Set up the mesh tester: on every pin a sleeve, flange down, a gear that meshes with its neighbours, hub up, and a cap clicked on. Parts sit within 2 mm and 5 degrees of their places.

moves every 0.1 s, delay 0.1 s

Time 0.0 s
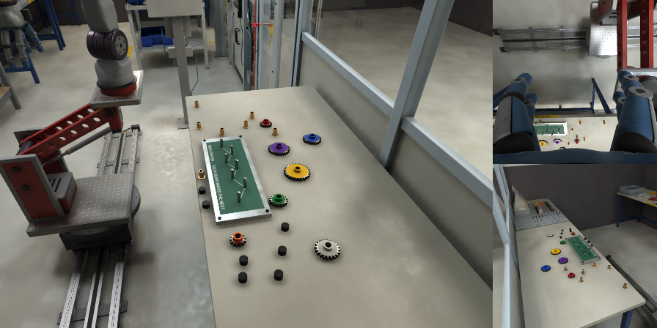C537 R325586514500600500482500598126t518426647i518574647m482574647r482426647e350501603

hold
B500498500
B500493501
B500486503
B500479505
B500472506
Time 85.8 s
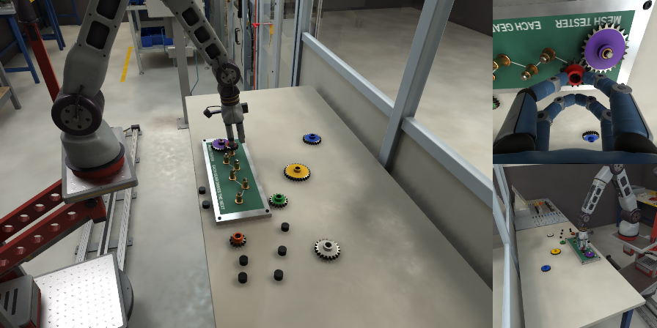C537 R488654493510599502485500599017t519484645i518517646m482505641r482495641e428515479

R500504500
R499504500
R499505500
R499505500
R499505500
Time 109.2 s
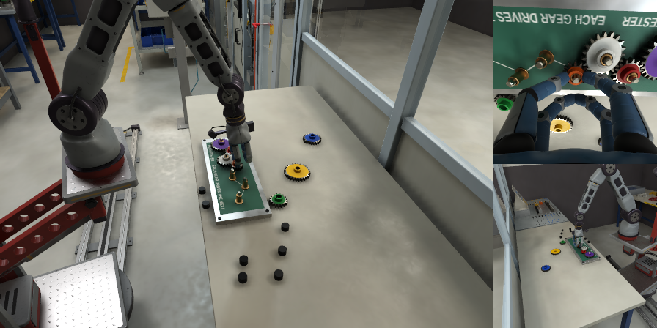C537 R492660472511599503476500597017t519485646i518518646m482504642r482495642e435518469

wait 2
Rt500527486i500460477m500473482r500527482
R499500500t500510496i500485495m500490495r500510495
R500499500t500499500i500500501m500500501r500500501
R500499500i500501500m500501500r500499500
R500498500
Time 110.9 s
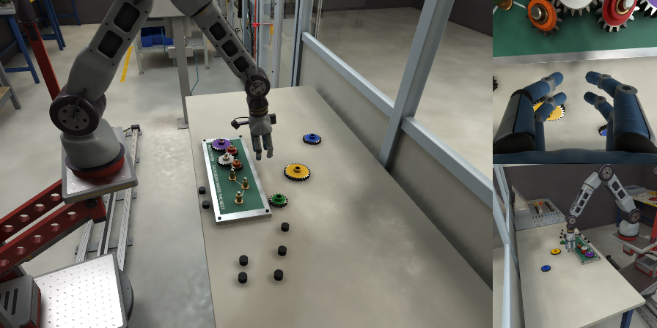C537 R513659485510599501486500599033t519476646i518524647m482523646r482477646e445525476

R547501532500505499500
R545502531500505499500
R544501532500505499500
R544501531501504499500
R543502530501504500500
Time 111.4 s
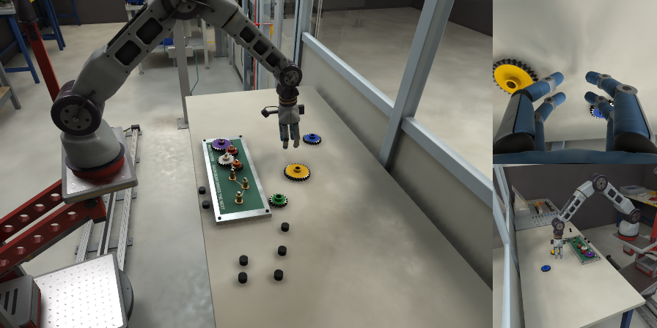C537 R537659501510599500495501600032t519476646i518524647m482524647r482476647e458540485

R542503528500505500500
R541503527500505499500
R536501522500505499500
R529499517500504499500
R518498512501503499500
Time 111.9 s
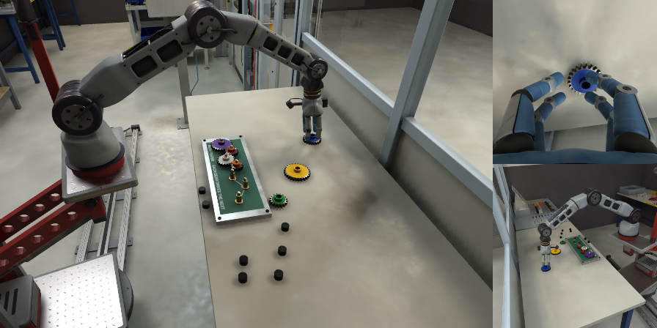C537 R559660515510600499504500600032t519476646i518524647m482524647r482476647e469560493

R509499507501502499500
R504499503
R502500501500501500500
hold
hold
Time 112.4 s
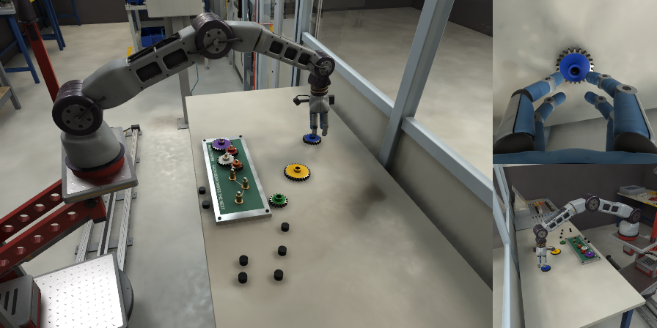C537 R565660519511599499507500600032t519476646i518524647m482524647r482476647e472567495

R499504500
R499509500
R500512501
R501512501
R501508500
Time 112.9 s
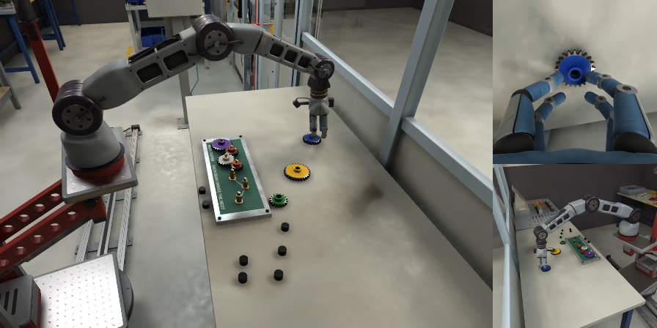C537 R565663519510599499508500600032t519476646i518524647m482524647r482476647e473568495

R500505500
hold
hold
hold
Rt500503500i500497500m500496500r500504500
Rt500506500i500494500m500492500r500507500
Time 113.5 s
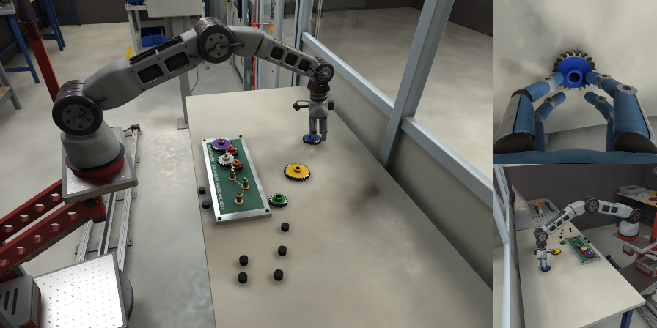C537 R565665519511599500508500600032t519476646i518524646m482524647r482476647e473570495

R500501500t500509500i500490500m500490500r500510500
Rt500510500i500489500m500494500r500507500
Rt500499500i500501500m500494500r500505500
R500502500t500502499i500497499m500498499r500502499
Rt500516493i500478490m500479490r500520490
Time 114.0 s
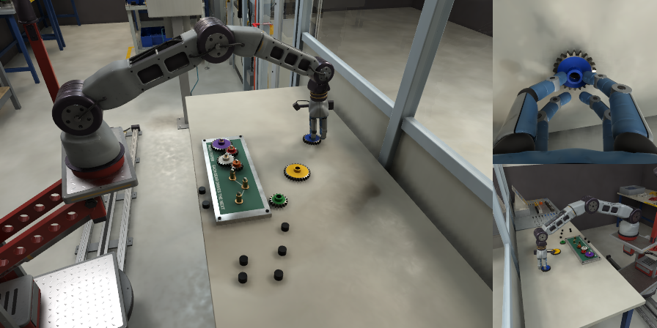C537 R565665519510599500508500600022t519481647i518519647m482514647r482486647e473570495

Rt500529486i500461478m500464477r500536477
Rt500537477i500451465m500458466r500542467
Rt500536478m500463470r500537471
Rm500463471
Rr500536472
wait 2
R499497500
R498493499
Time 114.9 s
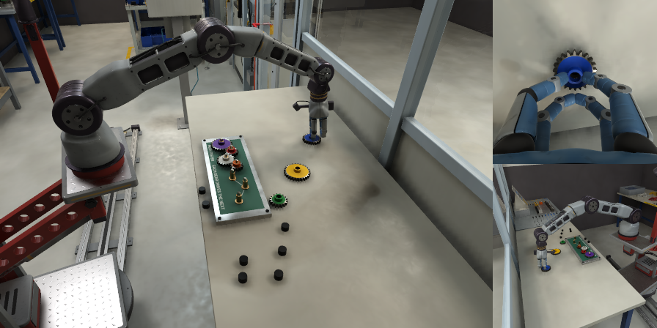C537 R565665519510599500508500600017t519484646i518517646m482504642r482495642e473570495

R496482497500502500500
R493473493500504500500
R483467486500506500500
R472470478500508500500
R464477471500509500500
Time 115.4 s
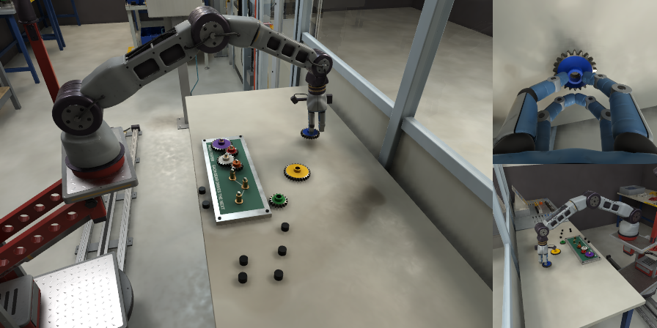C537 R561656516511599499513500599017t519484646i518517646m482504642r482495642e469560493

R460486466500509501500
R458491463500509501500
R458493463499509501500
R460496464499509501500
R461498464500509501500
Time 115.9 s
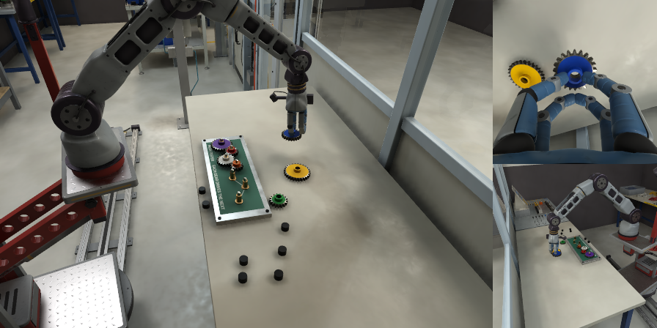C537 R539649498511599497529500596017t519484646i518517646m482504642r482495642e455536484

R461499465500509501500
R460499466500509501500
R460498467500509500500
R460496467500509500500
R461497467500509501500
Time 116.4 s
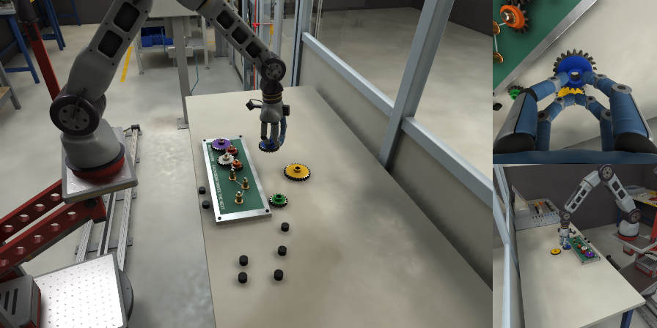C537 R518648480510599496545499590017t519484646i518517646m482504642r482495642e442523475

R462500467499508501500
R462502468499509501500
R462501469500509501500
R466501472500509501500
R473501477500508501500
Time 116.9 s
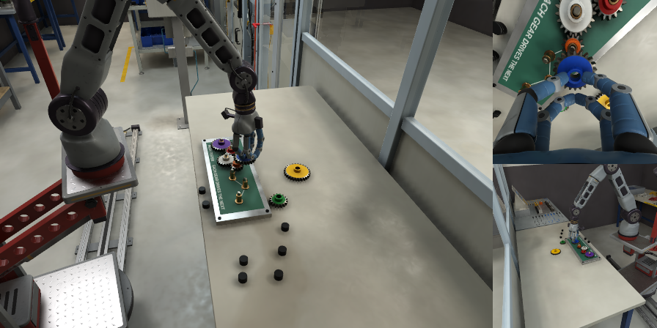C537 R497649463509599494559500581017t519484646i518517646m482504642r482495642e429515467

R483502485500507501500
R490503491500505500500
R496502497500503500500
R499499499
hold
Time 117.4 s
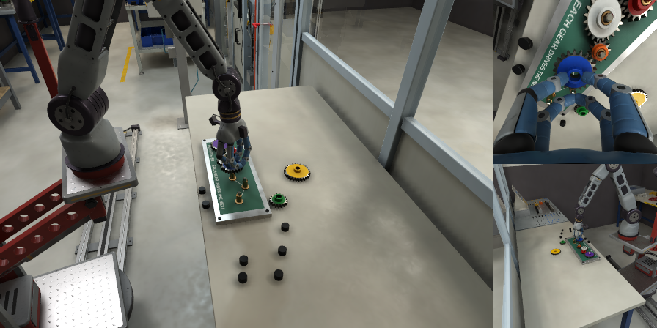C537 R488650456508599493567499574017t519484646i518517646m482504642r482495642e426513464

hold
R500500500
R500501499
R501503499
R501504499500501500500
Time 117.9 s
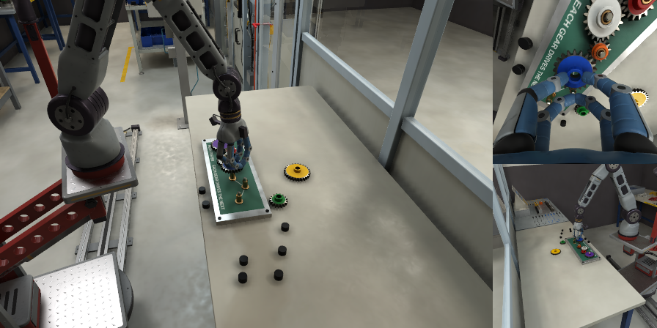C537 R488650455508599493567500574017t519484646i518517646m482504642r482495642e426513464

R500505499
R499505500
R500505500
R500505500
R499505500
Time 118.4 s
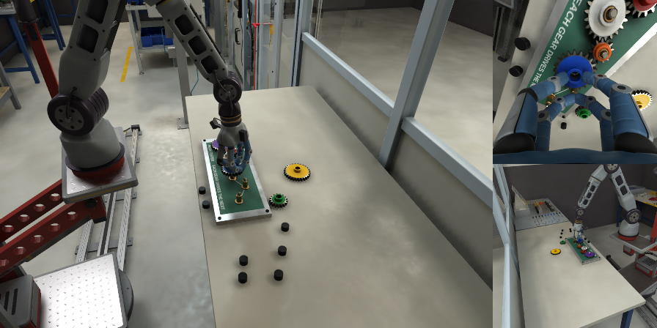C537 R488653455508599493568500573017t519484646i518517646m482504642r482495642e428514463

R499504501
R500504501
R500505500
R500505499
R500505499
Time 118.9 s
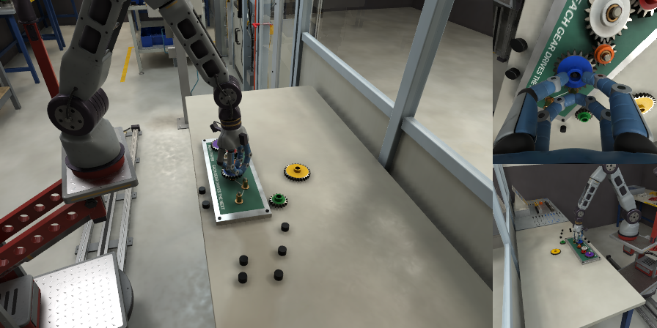C537 R488656455508599493568500573017t519484646i518517646m482504642r482495642e431515463

R500504499
R500504500
R500504501
R500505500
R500505500
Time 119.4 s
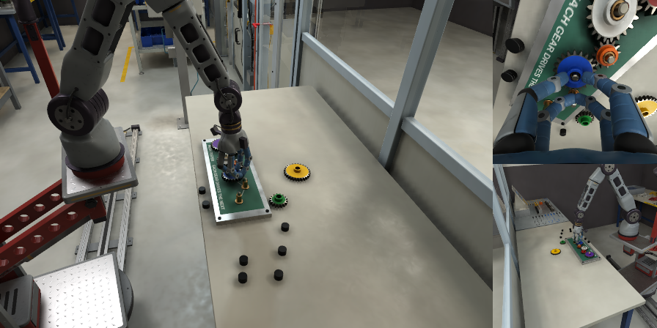C537 R488659455508599493568500573017t519484646i518517646m482504642r482495642e433517463

hold
R500500500
hold
Rt499534480i501451465
R500501500t499527486i500460476m500471480r500529480
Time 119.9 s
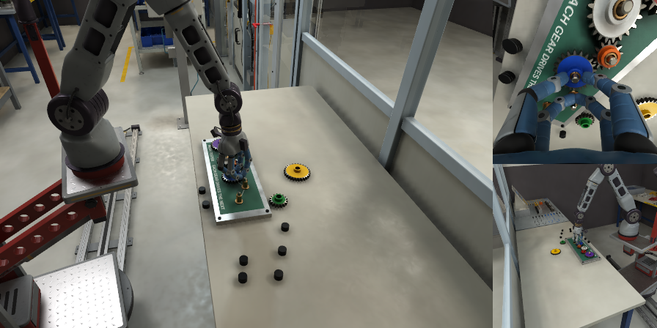C537 R488660455508599493568500573017t519484646i518517646m482504642r482495642e434517463

Rt500510497i500485495m500489495r500511495
R501500500t501500500i500500501m500499500r500500501
R500499500t501500500m500500499r500499500
Rt500500499i500500499m500500499
R500499500t500500499i500500499m500500499r500500499
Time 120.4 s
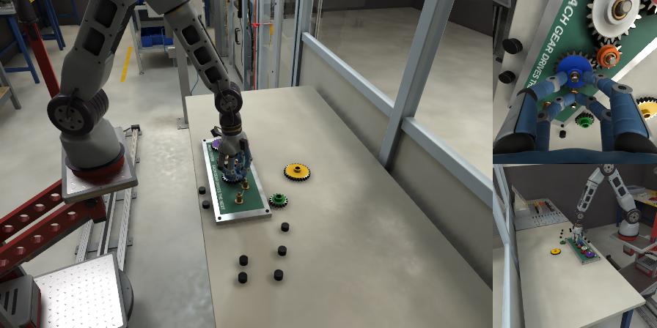C537 R488660455508599493568500573021t519482647i518519647m482506643r482493644e434517463

R500498500t500498499i500502499m500502500r500498499
R500495500t500494499i500506499m500509501r500490501
R501492500500499500500t500492500i500507500m500514503r500487503
R503487499500496500500t500495501i500504500m500513503r500487503
R507483496500493500500t500499501i500500501m500509502r500491502
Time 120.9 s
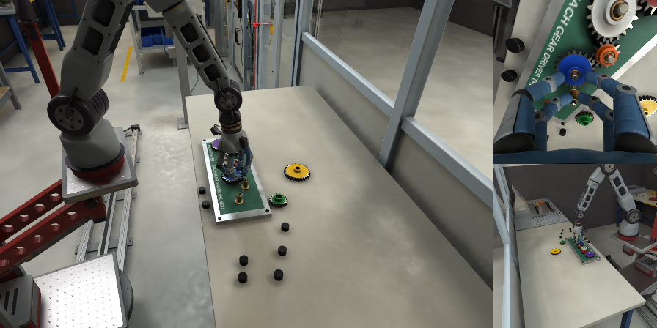C537 R488658455508599493568500574032t519476645i518524646m482514644r482486644e432516463

R519486489500489500500t500502500m500505501r500495501
R531493483500485500500t500502500r500497501
R537498479500483500500
R538499478499483500500
R538501479499483500500m500501500
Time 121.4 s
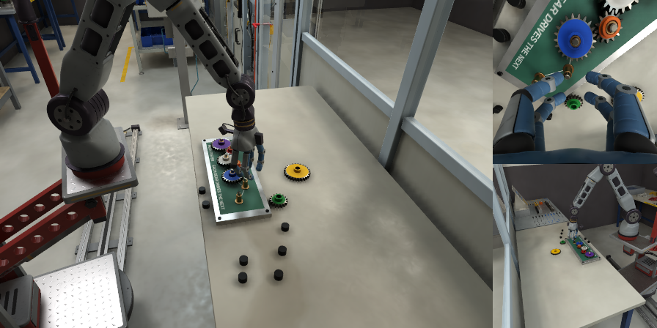C537 R500652448509599495550500587032t519476646i518524647m482523646r482476646e434518460

R537502481500483500500
R536504480500483500500
R534506480500483500500
R526510484500483499500
R518514490500484499500
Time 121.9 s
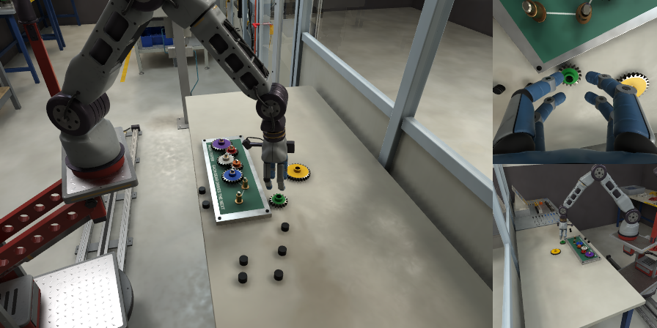C537 R520654437509600498520500598032t519476646i518524647m482524646r482476646e446527453

R509513494500487499500
R503510498500490500500
hold
R500502501
hold
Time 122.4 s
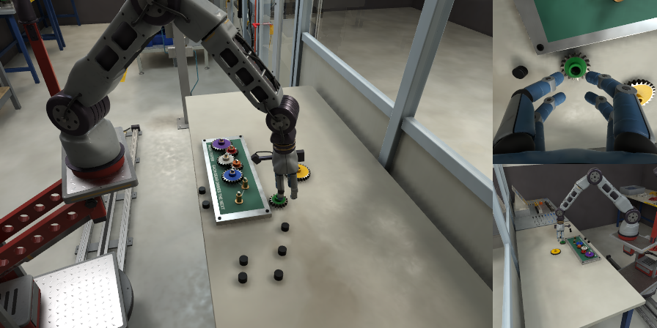C537 R524660434510600500499500600032t519476646i518524647m482524646r482476646e451532450

hold
R499504500
R499509501
R499512501
R499511501
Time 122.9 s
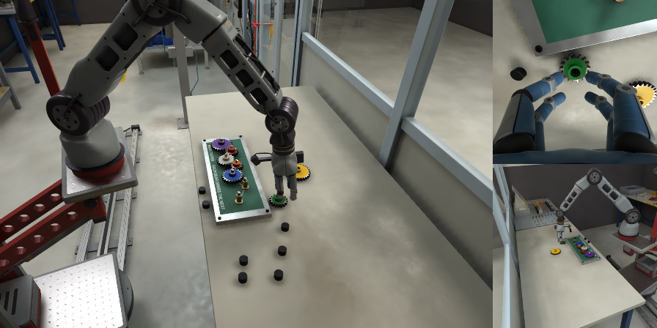C537 R524661435510599500499500600032t519476646i518524647m482524646r482476646e452533450

R499508500
R500505500
hold
hold
hold
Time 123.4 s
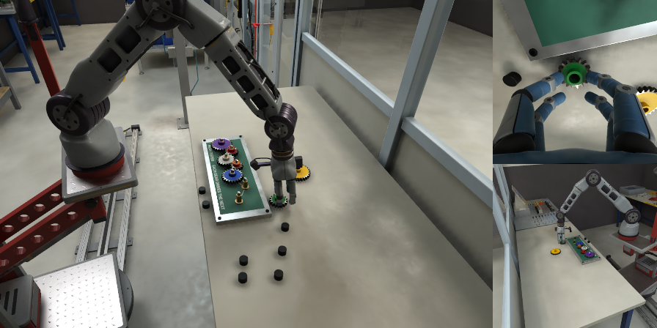C537 R524665435510599500499500600032t519476646i518524647m482524646r482476646e453535450

R500501500t499501500i500498500m500499500r500501500
R500502500t499504500i500494500m500495500r500505500
Rt500508500i500491500m500492500r500508500
Rt500510500i500488500m500490500r500511500
Rt500505498i500491497m500493497r500508497
Rt500518491i500472486m500476487r500525487
R500503500499499499500t500530482i500457471m500463474r500537474
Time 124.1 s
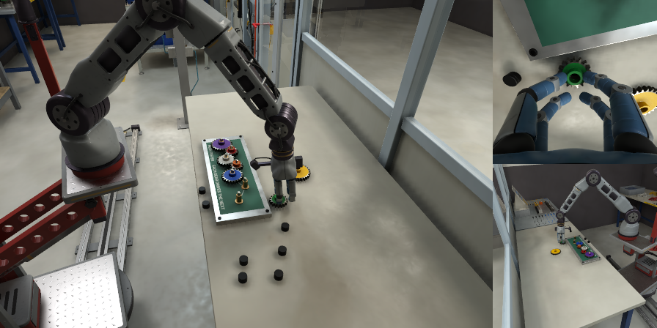C537 R524665435510600501499500600020t518482646i518519647m482513645r482488645e453535449

R500501500t500533480i500454468m500464474r500535473
Rt500534480i500453468m500467477r500533476
Rr500532477
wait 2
R500497500
R500492500
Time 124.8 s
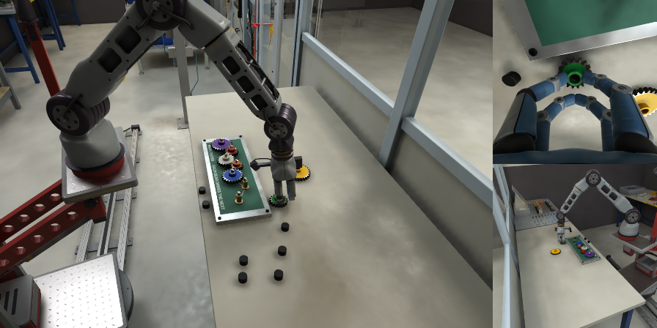C537 R524666435511599500498500600017t518484645i518517645m482505640r482495641e453535450

R498482501
R495473503
R485467508
R474467513
R464478517
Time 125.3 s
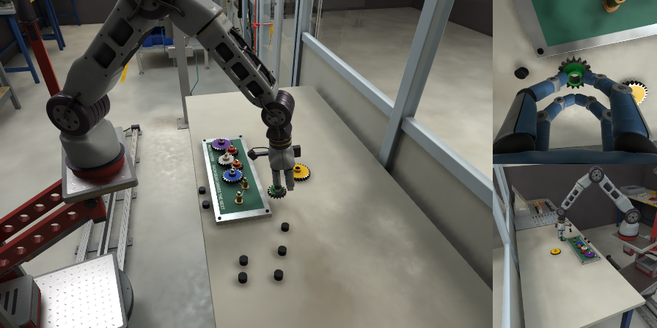C537 R521655437511599500498500600017t518484645i518517645m482505640r482495641e447528452

R459493520
R461499519
R468499516500499501500
R479500510
R488500506
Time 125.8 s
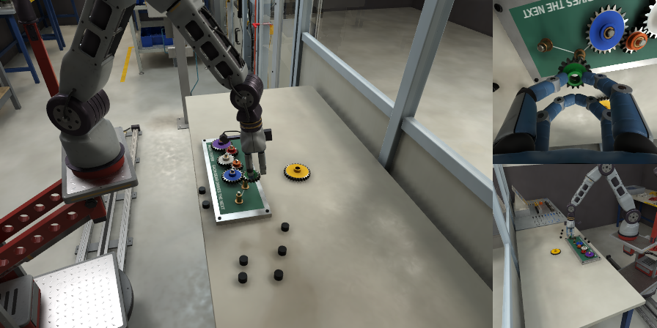C537 R502650446511599500498501600017t518484645i518517645m482505640r482495641e433517457

R494500503
hold
hold
hold
R501501500501501500500
R501503500501503500500
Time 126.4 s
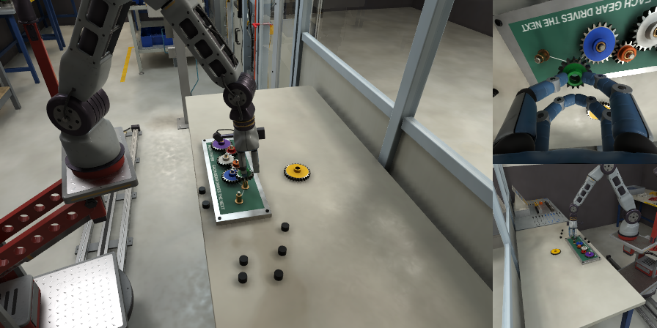C537 R498650448511599500497501600017t518484645i518517645m482505640r482495641e431516458

R501505500500503500500
R500506501
R500506500
R500505499
R500505499
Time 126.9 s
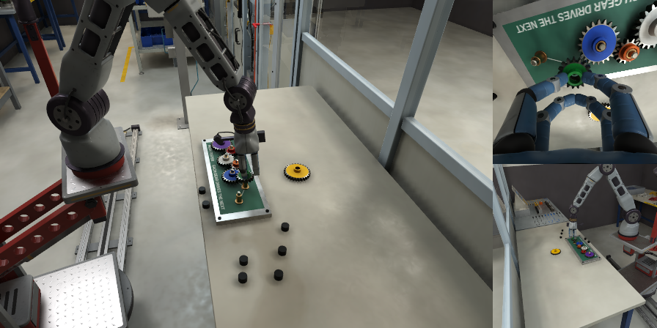C537 R499653448511599500501500600017t518484645i518517645m482505640r482495641e433517458

R500505500
R500505501
R499504501
R499504500
R500505500
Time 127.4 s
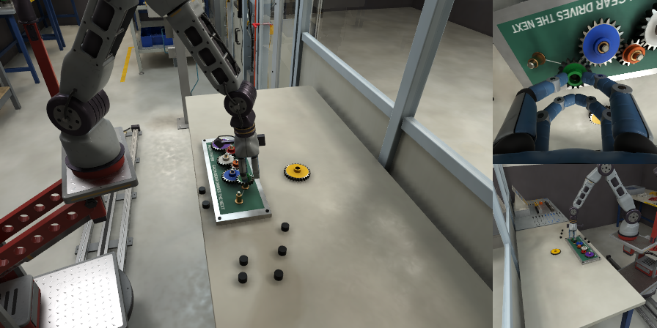C537 R499655448511599500501500600017t518484645i518517645m482505640r482495641e435518458

R501505500
R501505499
R500505499
R500506500
R500506500
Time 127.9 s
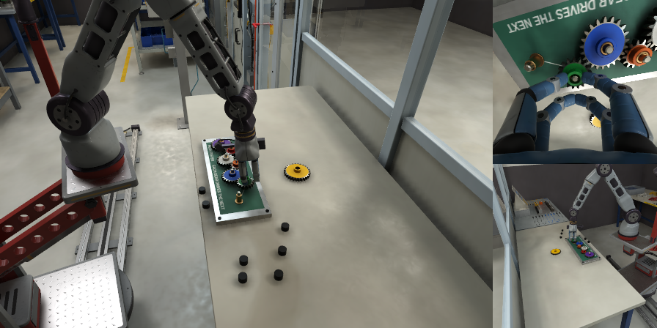C537 R499658448511599500501500600017t518484645i518517645m482505640r482495641e437520457

R500506500
R500504500
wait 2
Rt500518492i500473488m500482490r500518490
R500501501t500501500i500499500m500499500r500501500
R500500501t500499500i500500501m500501500r500499500
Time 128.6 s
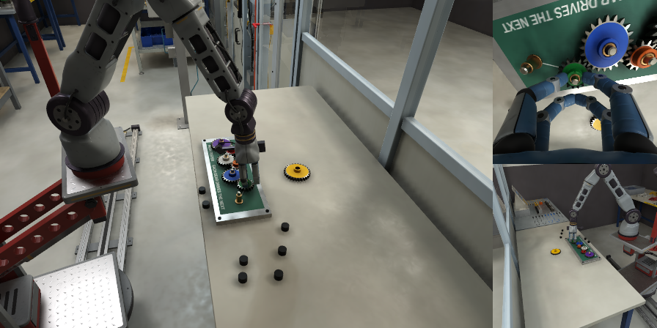C537 R499661448510599500501500600018t518483645i518517645m482505641r482495641e439521457

R500499500i500501500
Rt500500499m500500499
R500499500i500501499r500500499
R500495500t500497500i500503500m500503500r500497500
R500490501t500496500i500504500
R503483502t500497500i500503500
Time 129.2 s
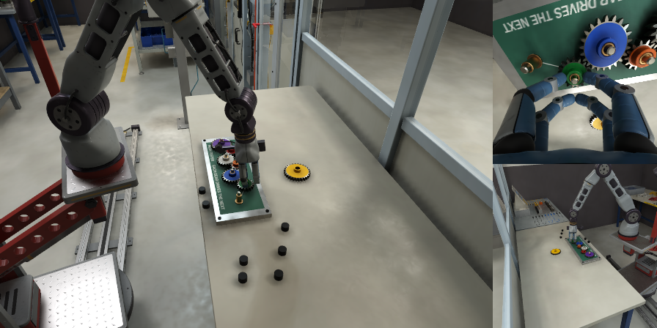C537 R499659448511599500501500600024t518480645i518520646m482508641r482492641e438520457

R508477505500499500500m500509503r500491503
R522477513500498500500t500500501i500501501m500511504r500489504
R536484521500498500500t500499501m500511504r500489504
R544493524500498500500m500508503r500492503
R545498522500497500500r500495501
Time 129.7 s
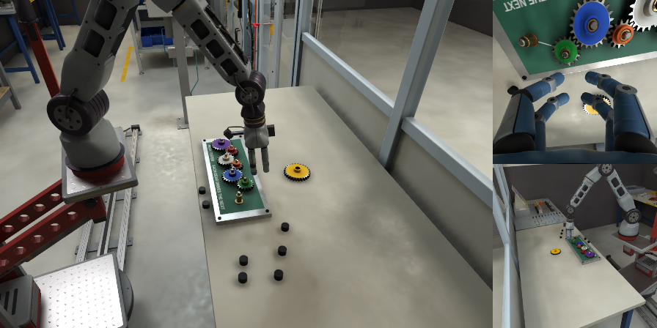C537 R508650453511599500499500600031t518477646i518524646m482519645r482481645e436519460

R547500521500497500500m500503501
R548501520500498500500
R546507521500498500500
R541513522500497499500
R531519518501497499500
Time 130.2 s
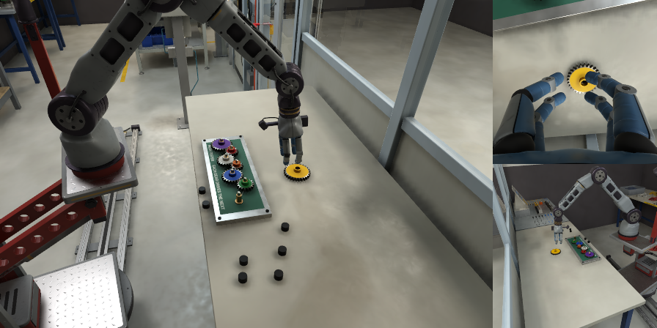C537 R533650464510600500494501600031t518476646i518524647m482524647r482476646e451531466

R520522512501498499500
R510519505500498499500
R503511501
R500505500
R500502500
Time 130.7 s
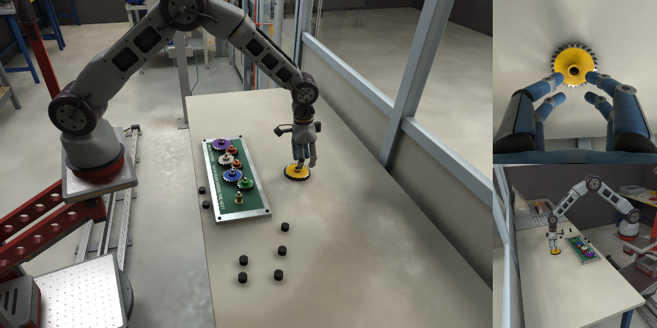C537 R543659470511599501490500599031t518476646i518524647m482524647r482476646e460540468

hold
hold
R500504499
R500508498
R500511499
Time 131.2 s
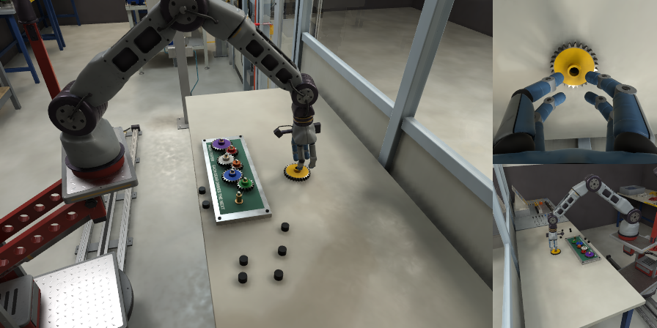C537 R543660470511599501490500599031t518476646i518524647m482524647r482476646e461541468

R501511500
R501509500
R500505500
hold
R500501501
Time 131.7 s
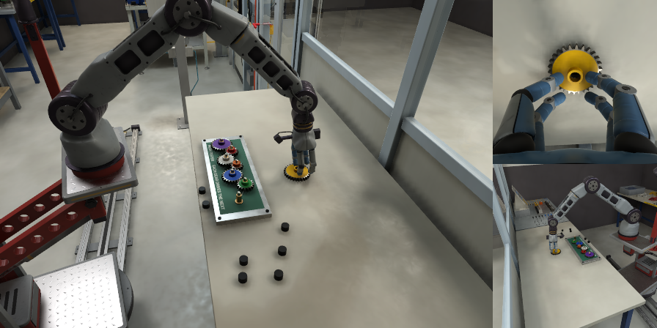C537 R543665469511599501490500599031t518476646i518524647m482524647r482476646e462543468

hold
hold
R500501500t500501500i500498500m500498500r500501500
Rt500505500i500495500m500495500r500505500
Rt500508500i500491500m500491500r500508500
Rt500510500i500489500m500489500r500510500
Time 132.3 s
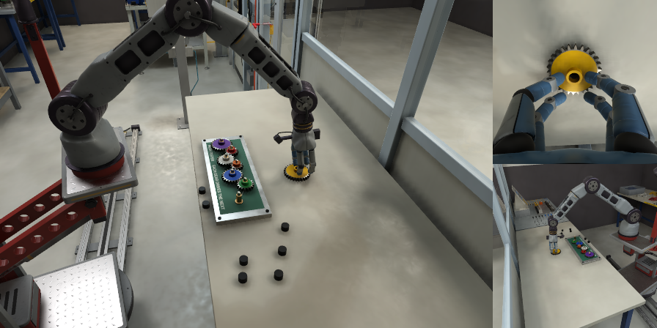C537 R543665470511599501490500599026t518479646i518521647m482521647r482479646e463544468

R499502499t500505498i500491497m500492497r500508497
R499502500t500518491i500473486m500475487r500524488
Rt500530481i500457470m500463473r500537474
Rt500534479i500454467m500465473r500536474
Rt500531483i500459474m500472481r500528482
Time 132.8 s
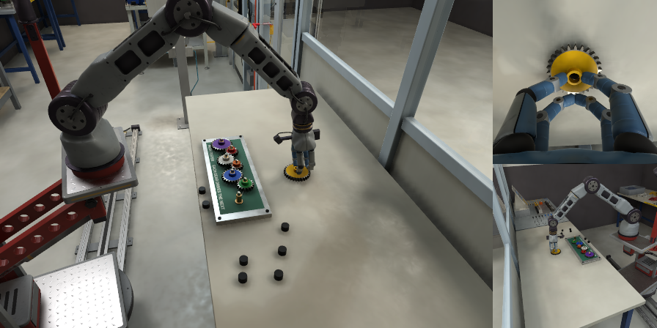C537 R543665470511599501490500600018t518483645i518517645m482504640r482495641e463544468

Rt500524488i500466482m500480489r500520489
Rt500518493i500474489m500488495r500512495
Rt500517494i500476490m500489496r500511496
Rt500519493i500473488m500486494r500513494
R500500500t500525488i500466482m500479488r500521488
R500497500t500528485i500462477m500475483r500525483
R500492499t500527486i500462478m500476484r500524485
R498482498500499500500t500521491i500470486m500484491r500516492
R494472495t500524488i500466482m500480488r500520488
R484465487500499500500t500528485i500461477m500476484r500525484
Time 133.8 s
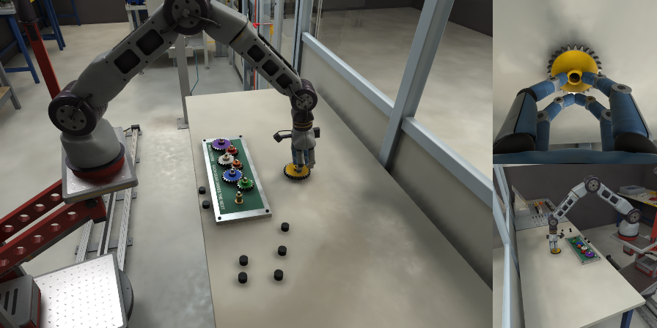C537 R542662469511599501489500599018t518483646i518517646m482504642r482494642e461542468

R473466478500498500500t500530483i500457472m500472480r500529480
R465475472500497501500t500533480i500454468m500468476r500532476
R462486470t500535479i500452465m500467474r500534474
R461492469500498501500
R461495469500498500500
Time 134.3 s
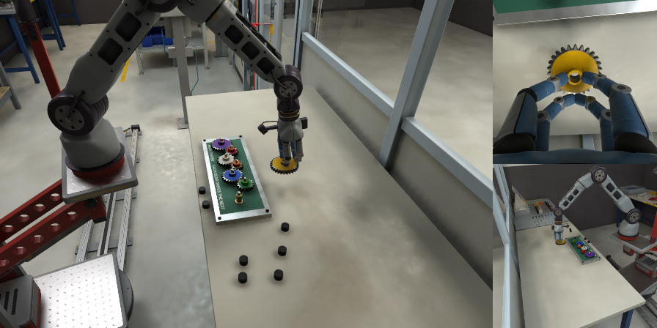C537 R528649458511599501486500599017t518484646i518517646m482504642r482495642e448528462

R462498469500498501500
R462500469500498501500
R461501468500498501500
R461500469500497501500
R466500474
